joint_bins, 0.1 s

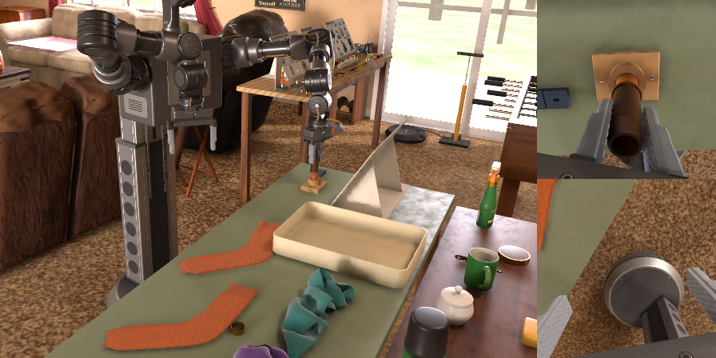R joints 131 43 -120 126 -73 23 -157, 430 -300 267, 0 0 -100, -57 -82 0, 110. L joints 103 24 -117 95 -68 11 153, 547 208 114, -2 0 -100, -11 -99 1, 27. Torso joints 729. Base. Camera 1493 -1396 819, -54 75 -39, 80 59 3

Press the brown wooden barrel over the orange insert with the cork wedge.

128 128 128 129 128 128 128 255 128 128 128 129 128 128 128 0 128 128 128 128
